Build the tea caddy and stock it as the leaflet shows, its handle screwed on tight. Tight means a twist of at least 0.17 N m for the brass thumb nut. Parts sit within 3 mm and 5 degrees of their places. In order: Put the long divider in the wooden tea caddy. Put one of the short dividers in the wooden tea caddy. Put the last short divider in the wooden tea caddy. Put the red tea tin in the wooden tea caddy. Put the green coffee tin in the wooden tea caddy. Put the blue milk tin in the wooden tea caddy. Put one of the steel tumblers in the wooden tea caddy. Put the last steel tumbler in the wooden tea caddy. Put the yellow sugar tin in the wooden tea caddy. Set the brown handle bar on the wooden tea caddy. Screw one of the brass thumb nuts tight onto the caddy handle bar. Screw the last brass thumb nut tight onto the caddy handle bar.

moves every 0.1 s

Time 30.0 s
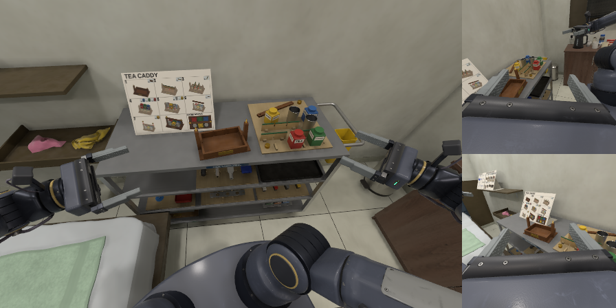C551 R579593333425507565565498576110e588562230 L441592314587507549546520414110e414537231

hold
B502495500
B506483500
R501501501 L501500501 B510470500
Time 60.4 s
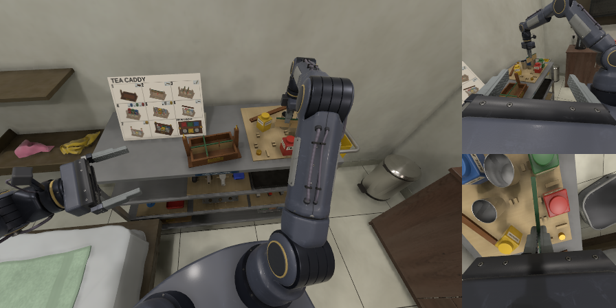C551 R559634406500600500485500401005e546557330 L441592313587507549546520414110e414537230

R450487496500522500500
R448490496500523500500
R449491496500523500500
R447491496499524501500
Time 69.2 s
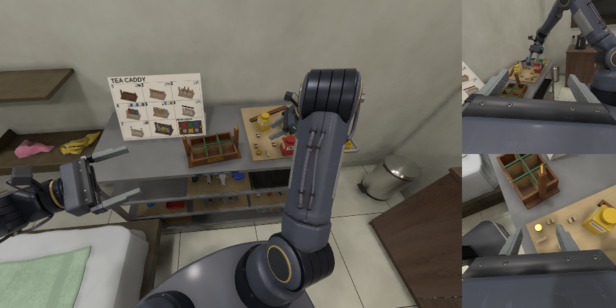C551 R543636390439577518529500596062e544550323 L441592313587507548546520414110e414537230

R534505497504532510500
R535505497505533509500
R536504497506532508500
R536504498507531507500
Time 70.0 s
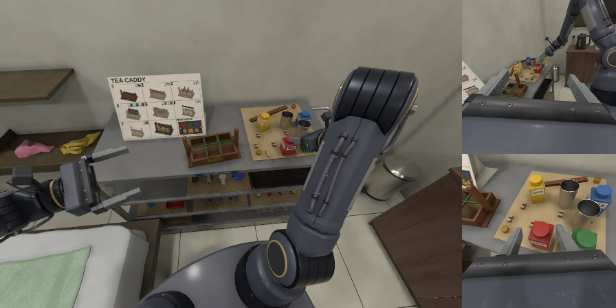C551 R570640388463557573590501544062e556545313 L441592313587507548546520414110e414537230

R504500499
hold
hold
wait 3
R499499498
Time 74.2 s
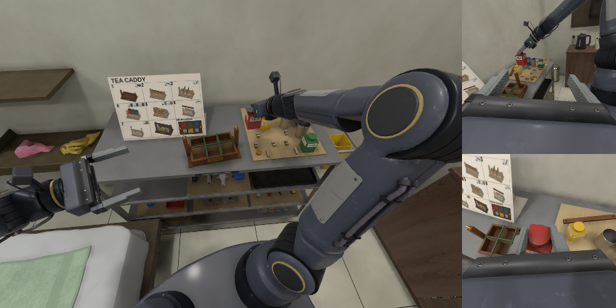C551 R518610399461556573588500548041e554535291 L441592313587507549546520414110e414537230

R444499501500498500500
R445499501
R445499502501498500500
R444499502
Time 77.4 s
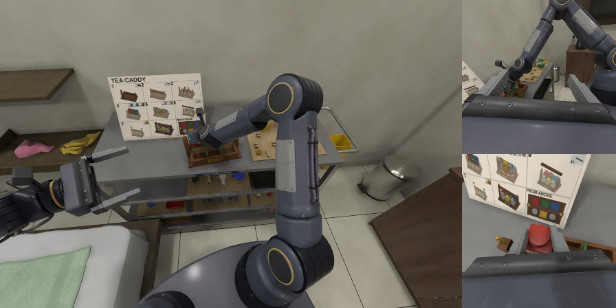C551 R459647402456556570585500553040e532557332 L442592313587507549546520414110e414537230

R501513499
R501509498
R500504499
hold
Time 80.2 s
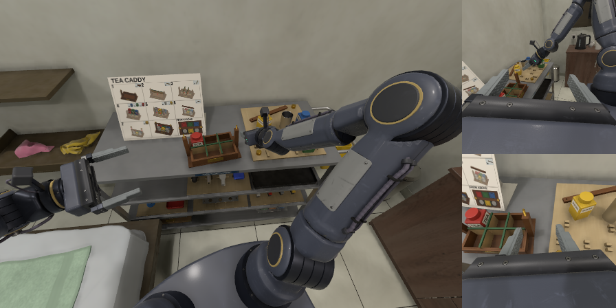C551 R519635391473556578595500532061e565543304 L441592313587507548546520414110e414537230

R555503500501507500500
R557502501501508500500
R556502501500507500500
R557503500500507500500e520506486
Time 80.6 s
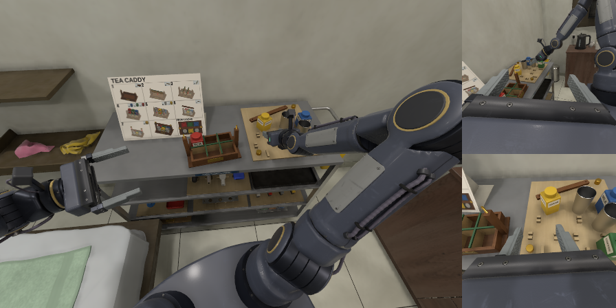C551 R546637391482556581598500521061e572543297 L441592313587507548546520414110e414537230

R556503500500507500500e525509486
R556503500500507500500e528511485
R558502500500508500500e531514484
R557502500501508500500e531517482
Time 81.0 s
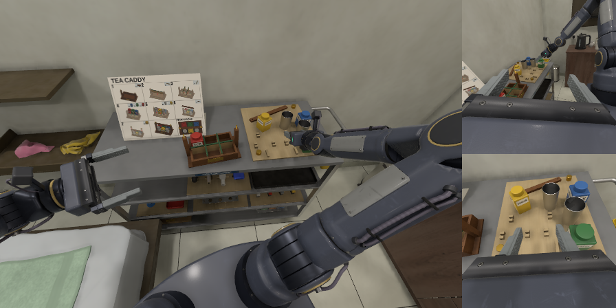C551 R569638392491556582599500511061e584548291 L441592313587507548546520414110e414537230

R556502500501507499500e531519482
R553502499500507499500e528520482
R543502499500506500500e521516486
R530501499501504500500e513511491
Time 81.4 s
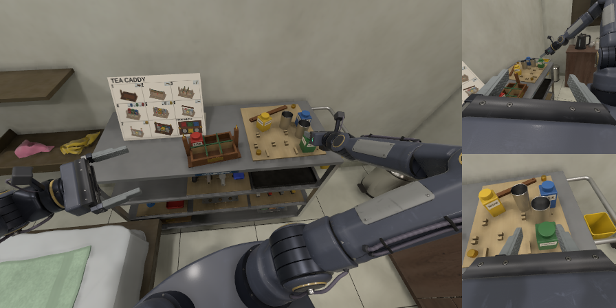C551 R589639392499556583600500502061e595556284 L441592313587507548546520414110e413537230

R516500499
R505499499500501500500
R500499499
hold
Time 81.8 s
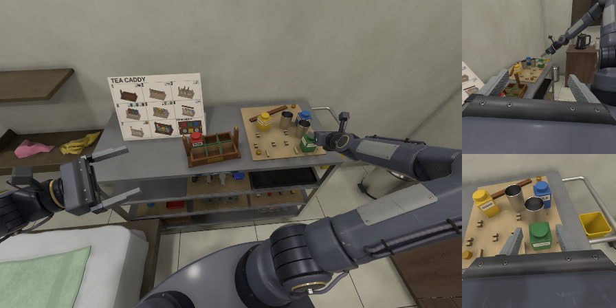C551 R592639392500556583600500501061e597557282 L441592313587507549546520414110e414537230

hold
hold
R499499499
R498499499
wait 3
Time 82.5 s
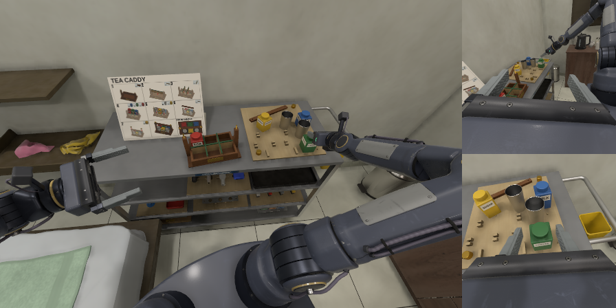C551 R592639392500556583600500501061e596557283 L441592313587507549546520414110e414537230

R500507505
R500515511
R500520515
R500519515
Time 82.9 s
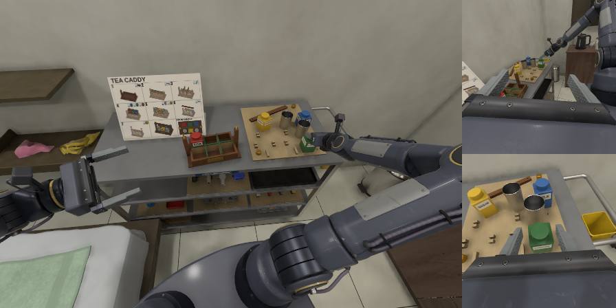C551 R592645396500556583600500501061e598561288 L441592313587507549546520414110e414537230

R500516513
R500511509
R500506504
hold
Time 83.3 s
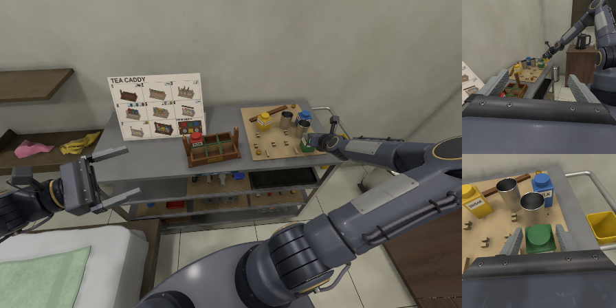C551 R592650401500556583600500501061e600565294 L441592313587507549546520414110e414537230

hold
R500498498501500500465
hold
R499499499500500500500
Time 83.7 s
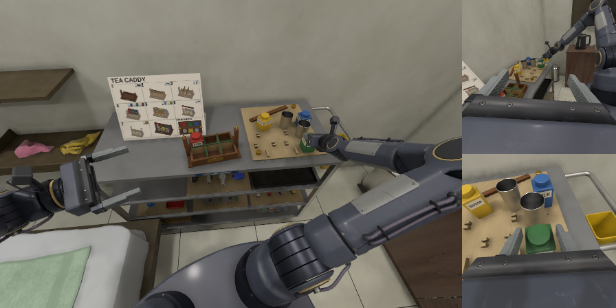C551 R592650400500555584600500500061e601565294 L441592313587507549546520414110e414537230

hold
hold
hold
hold
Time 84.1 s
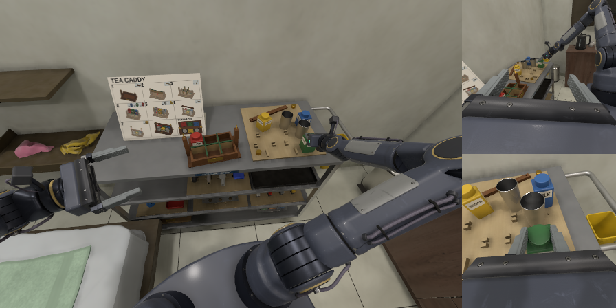C551 R592650401500555583600500500041e600565294 L441592313587507549546520414110e414537230

hold
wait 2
R499487499
R497473499
R489461499
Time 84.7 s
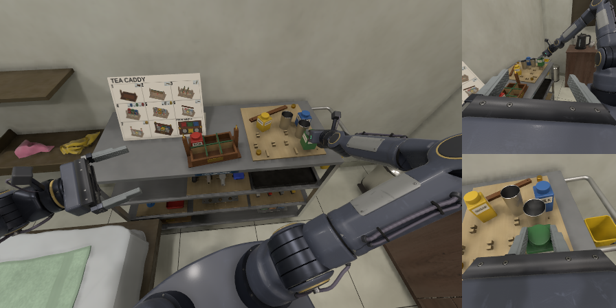C551 R591643401500556583600500500040e598562293 L441592313587507549546520414110e413537230

R481458499500499500500
R469458500
R461464501500498500500
R454473501
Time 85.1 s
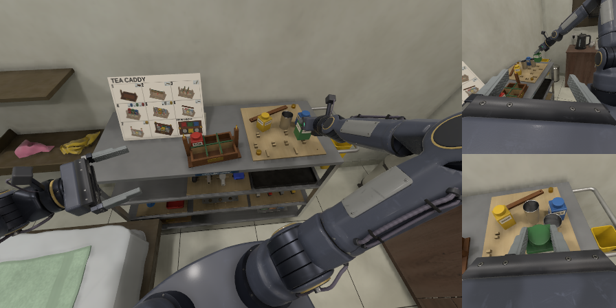C551 R577628401498556583600500502040e584549290 L441592313587507549546520414110e414537230

R452479501501498500500
R453484501501498500500e471485504
R456487501500498500500e477489504
R454487501500498500500e479491504
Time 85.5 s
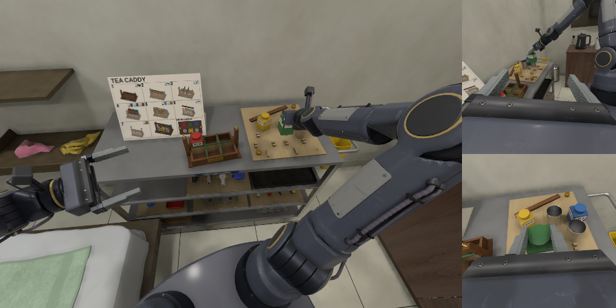C551 R557621402496555583600500505040e571541292 L441592313587507549546520414110e414537230

R453487501e483494504
R450487501500498500500
R446487501
R446487501500498500500
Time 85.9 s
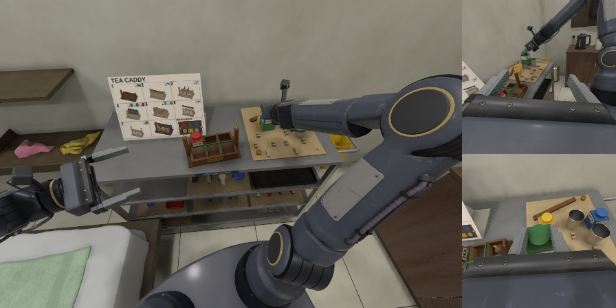C551 R539617403495555583600499507040e565539294 L441592313587507549546520414110e414537230

R448487501500498500500
R448486501500497501500
R447486501
R447486501500498500500
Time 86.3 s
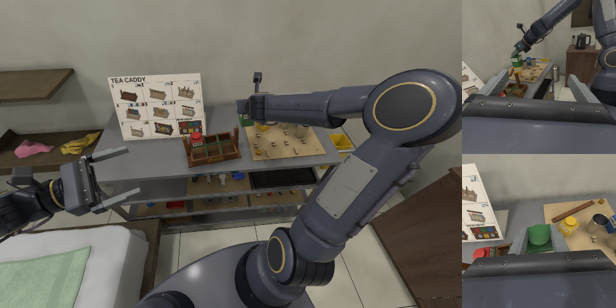C551 R513611404492555583599500510040e562541301 L441592313587507549546520414110e414537230

R449486501501498500500
R447488501501497500500
R446491501
R449500501500498501500
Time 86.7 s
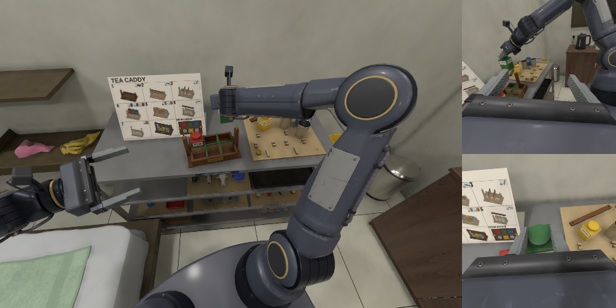C551 R491607405489555583599500513040e555543311 L441592313587507549546520414110e414537230

R452512501500498501500
R462526501501498500500
R473539500e479520531
R486546499
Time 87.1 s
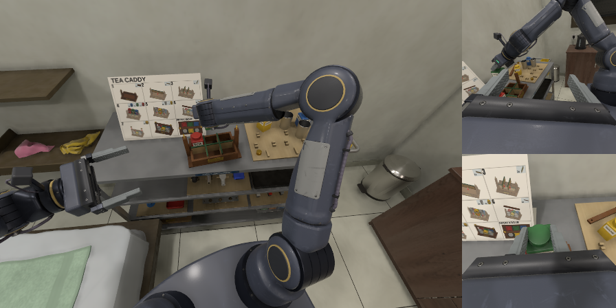C551 R476620406488555583599500515040e545550323 L442592313587507549546520414110e414537230

R495547499
R499537499
R500529499
R501518499
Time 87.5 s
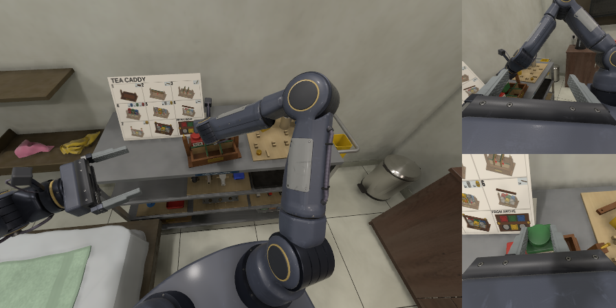C551 R475636406487555583599500515040e541557332 L442592313587507549546520414110e414537230

hold
R501500499
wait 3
R501499499
R502499499
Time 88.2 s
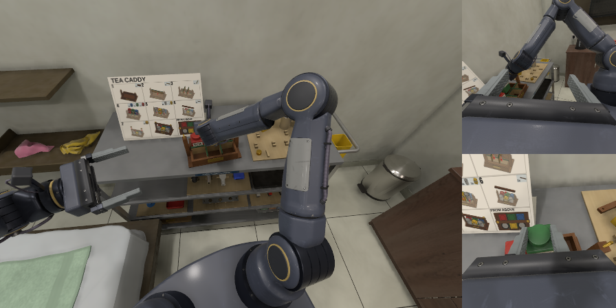C551 R475637406487555583599500515040e541558332 L442592313587507549546520414110e414537230

hold
hold
hold
R501500499
R501502499499500500500
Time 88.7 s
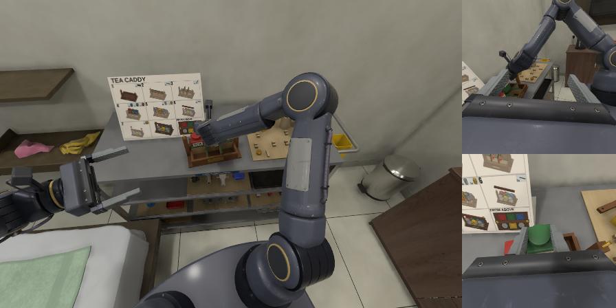C551 R476637406487555583599500515040e541558332 L442592313587507549546520414110e414537230

R501506499
R500511500
R500515499
R501518499
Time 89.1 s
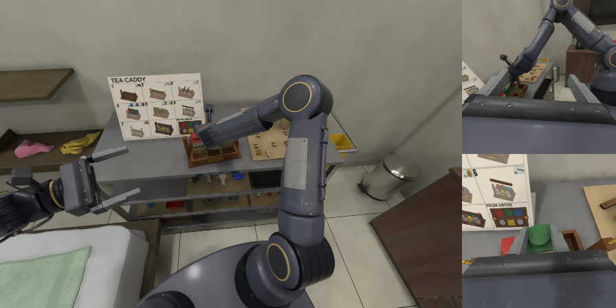C551 R476642406487556582599500515040e540560335 L442592313587507549546520414110e414537230

R501518499
R501517499
R500513499
R500509498
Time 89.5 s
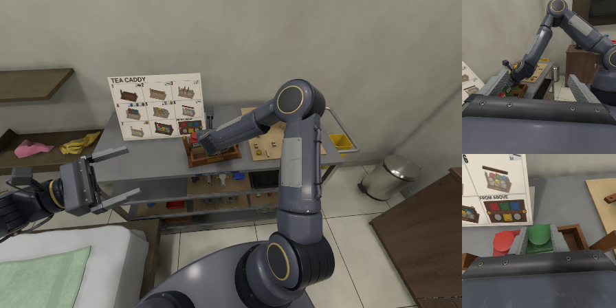C551 R476649406487556582599500515040e539565338 L442592313587507549546520414110e414537230

R500503499
R501501499
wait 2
R500499499500500500514
R500499499500500500508
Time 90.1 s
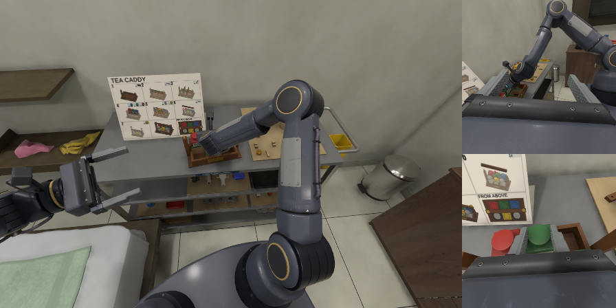C551 R476650406487556582599500515040e539565339 L442592313587507549546520414110e414537230

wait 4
R501499499
hold
hold
hold
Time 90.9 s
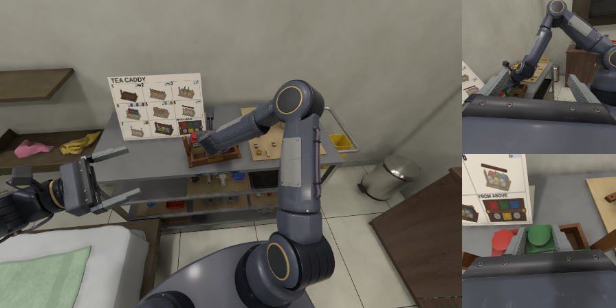C551 R476650406487556582599500515048e539565339 L442592313587507549546520414110e414537230

R502485500
R505470500
R518463503501501500500
R533465506501502500503
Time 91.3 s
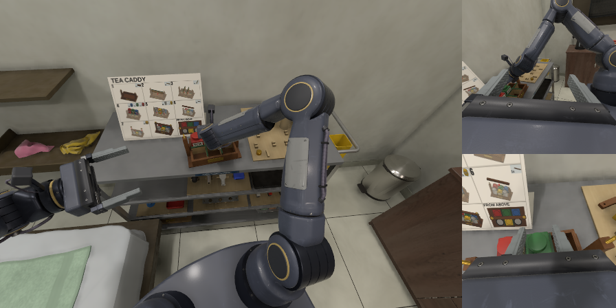C551 R479640406488555582599500515048e542559333 L442592313587507548546520414110e414537230

R546475510501503500500
R552488511
R555497512500502500500
R555500512501503501500
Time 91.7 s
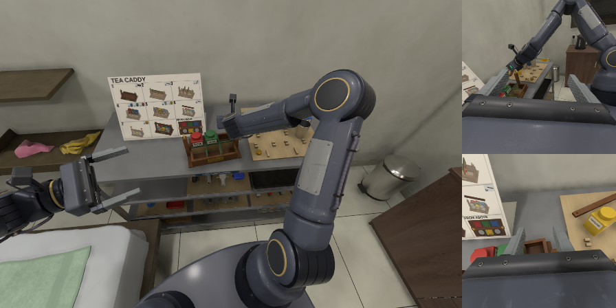C551 R500634411491555583599500511051e554553325 L441592313587507548546520414110e414537230

R554502511501503501500
R556503512501503500500
R554503512501503500500
R556503512501503500500
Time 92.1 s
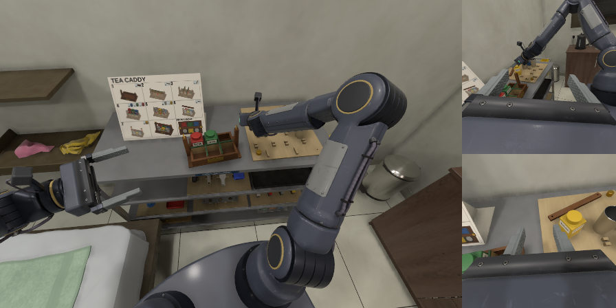C551 R523635417494554584600500507051e563553320 L441592313587507548546520414110e414537230

R555502511501503500500
R555503511501503500500
R556503512501503500500
R554503512501503500500
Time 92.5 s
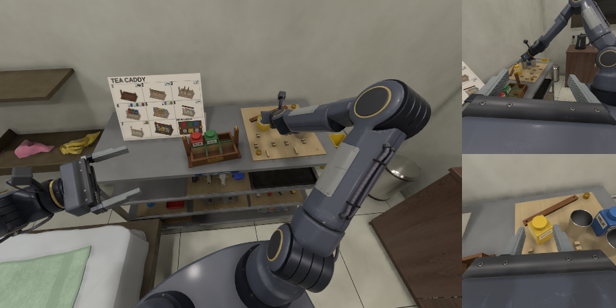C551 R547637422497553585600500503051e572555318 L441592313587507549546520414110e414537230

R555503511501503500500
R553502511501503500500
R554502511501503500500
R554503511501503500500
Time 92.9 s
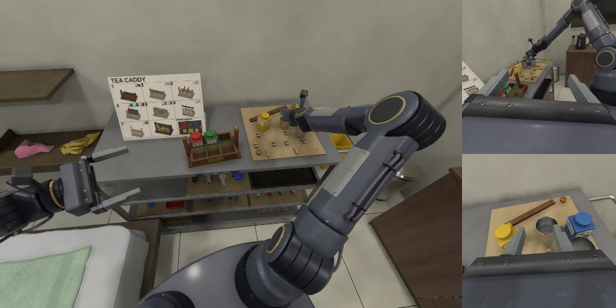C551 R570638427501552586600500498051e582560316 L441592313587507549546520414110e414537230

R555503511501503500500
R552502510501502500500
R542501508501502500500
R532501506501502500500
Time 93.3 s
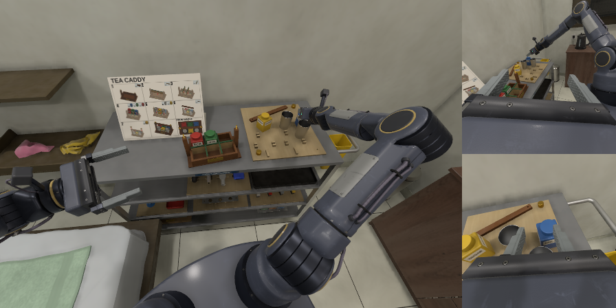C551 R592640432504551586600500495051e590568315 L441592313587507549546520414110e414537230

R515499503
R504499500
hold
hold
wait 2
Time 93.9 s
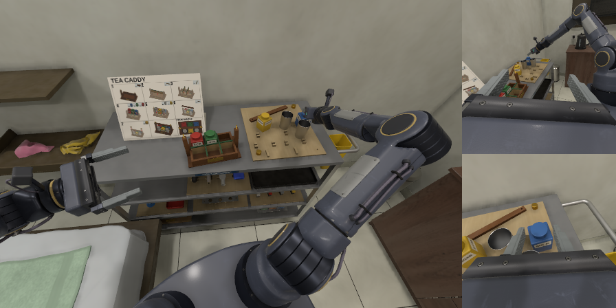C551 R596640433505551586600500494051e592569315 L441592313587507549546520414110e414537230

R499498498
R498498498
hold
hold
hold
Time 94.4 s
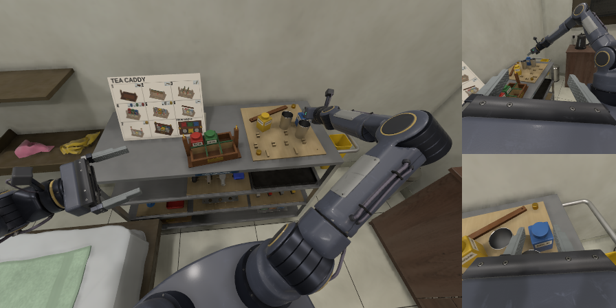C551 R595640433505551586600500494051e591569315 L441592313587507549546520414110e414537230

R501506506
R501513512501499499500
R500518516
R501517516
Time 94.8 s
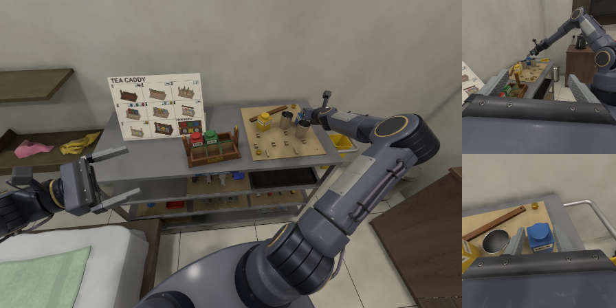C551 R596644436505550586600500495051e592575319 L441592313587507549546520414110e414537230

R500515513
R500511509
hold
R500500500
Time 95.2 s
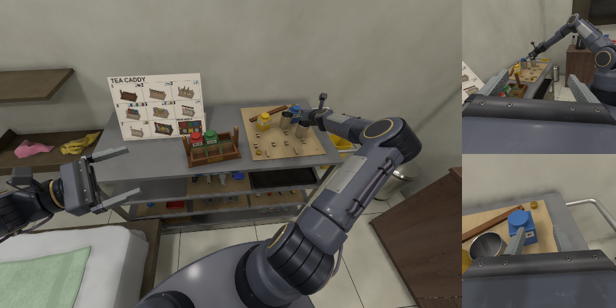C551 R596650442504550586600500495051e592580324 L441592313587507549546520414110e414537230

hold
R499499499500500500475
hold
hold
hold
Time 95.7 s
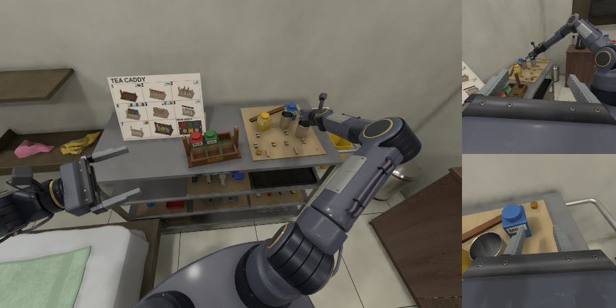C551 R596650442505550586600500495051e592580324 L441592313587507549546520414110e414537230

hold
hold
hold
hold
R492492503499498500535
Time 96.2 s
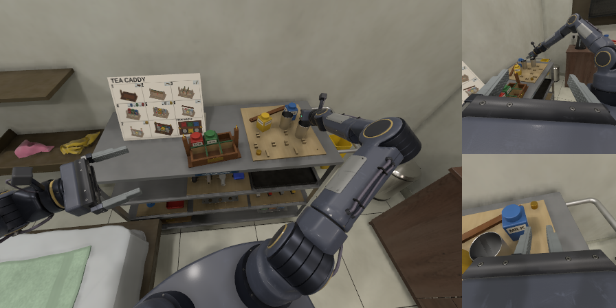C551 R596650442505550586600500495026e592580324 L441592313587507549546520414110e414537230

R483486508498497500500
R475479512497496500500
R473478514496495500500
R476479512497496500500
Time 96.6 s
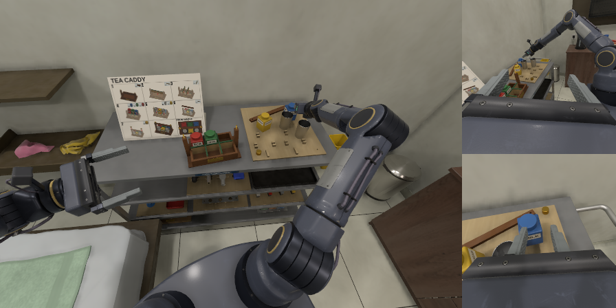C551 R587643447499554584600500501049e582574329 L441592313587507549546520414110e414537230

R483486508498497500500
R492491503
hold
hold
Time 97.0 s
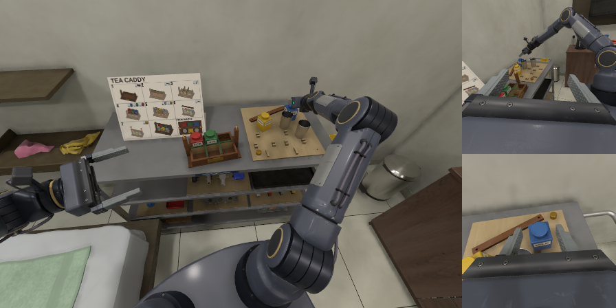C551 R583639449497555583600500504061e576572331 L441592313587507549546520414110e414537230

hold
hold
R499499499
R499503502
R499511508499500500500
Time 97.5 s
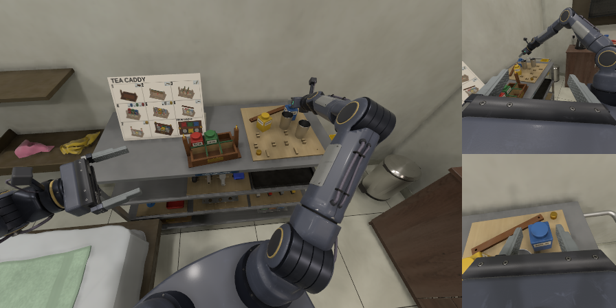C551 R582641450497555583600500504061e576572332 L441592313587507549546520414110e414537230

R499517513
R497520516
R499518514500501499500
R499513510
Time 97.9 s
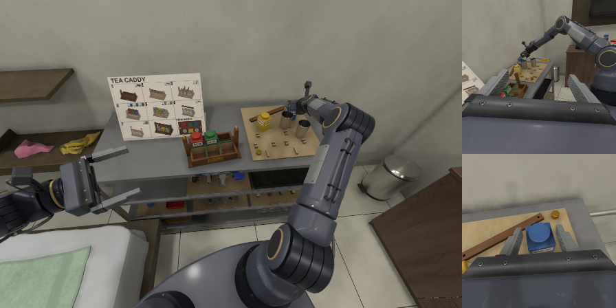C551 R582649456497557582600500503061e574581338 L441592313587507549546520414110e414537230

R499506506
R500503502
hold
hold
R500498498500500500465
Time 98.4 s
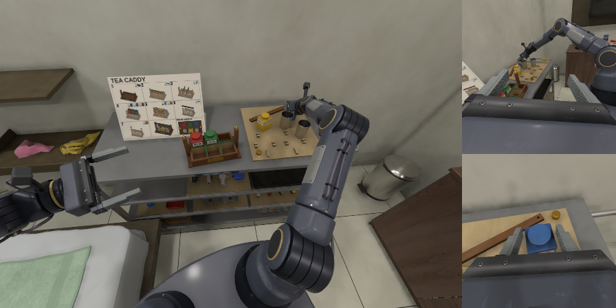C551 R582651458498556583600499503061e573583340 L441592313587507549546520414110e414537230

hold
hold
R499499499
hold
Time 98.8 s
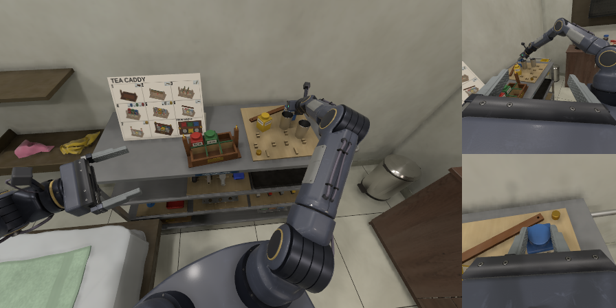C551 R582651458498556583600499503041e573583340 L441592313587507549546520414110e414537230

hold
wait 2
R500486499
R499472499
R497457497e493478492
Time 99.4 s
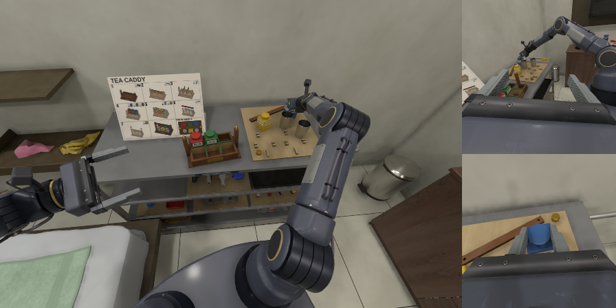C551 R582645458498557582600499503041e571580339 L441592313587507549546520414110e414537230

R492450495e490473489
R485448491e484467487
R476453487500499500500e480465485
R467460482
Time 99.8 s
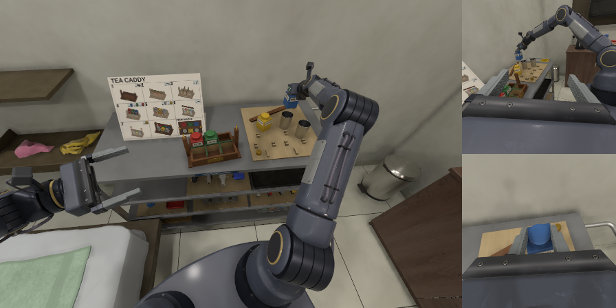C551 R576625455498556583600499503041e566567333 L441592313587507548546520414110e414537230

R460468477
R456478475500499500500
R454484474
R451488473500499500500
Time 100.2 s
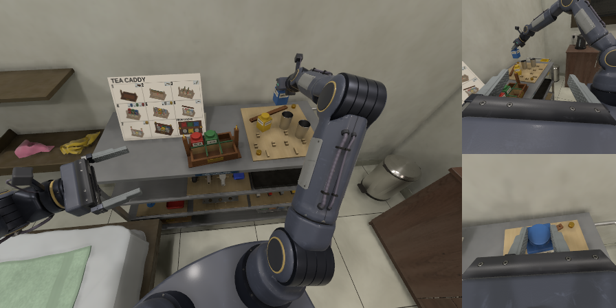C551 R557615445496556583600499505041e555553324 L441592313587507548546520414110e414537230

R452489474500499500500e463478481
R451489473e458480480
R452489473500499500500e457483479
R452489473500499500500e455486478
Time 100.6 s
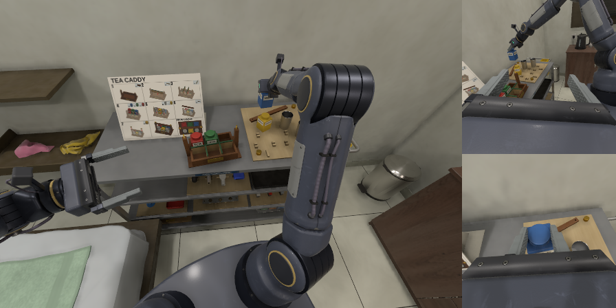C551 R537611434495556583600500506041e539544315 L442592313587507548546520414110e414537230

R452489473499499500500e453489477
R450489473e452492475
R450490473500498500500e451496473
R451493474
